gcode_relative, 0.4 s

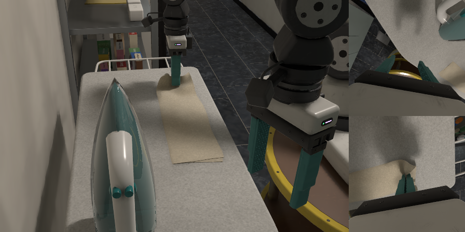R 429 -433 907, 0 2 -100, -6 -100 -2, 3. L 380 182 1041, 0 0 -100, 39 -92 0, 76. Camera 595 588 1411, -14 -84 -52, -99 15 1

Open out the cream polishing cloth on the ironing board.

T1 G91 G1 X-0.1 Y-1.3 Z-12.2 A5.3 B-0.3 C-0.1 S0.0
